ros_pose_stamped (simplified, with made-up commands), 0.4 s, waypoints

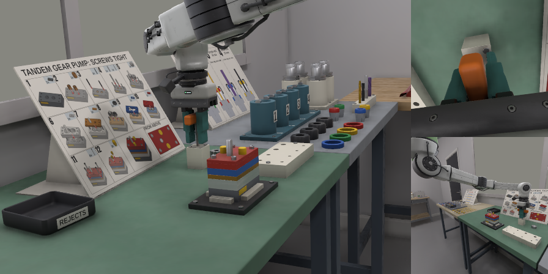R 748 -455 910, 0 0 -100, 92 -38 0, 22. Base. Camera 612 724 1169, 10 -97 -21, -99 -8 -6
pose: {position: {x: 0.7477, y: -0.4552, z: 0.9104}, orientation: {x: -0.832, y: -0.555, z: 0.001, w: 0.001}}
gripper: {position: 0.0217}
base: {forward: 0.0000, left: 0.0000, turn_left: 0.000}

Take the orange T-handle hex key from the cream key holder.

pose: {position: {x: 0.7478, y: -0.4552, z: 0.9476}, orientation: {x: -0.832, y: -0.555, z: 0.001, w: 0.000}}
gripper: {position: 0.0001}
base: {forward: -0.0001, left: 0.0000, turn_left: 0.000}
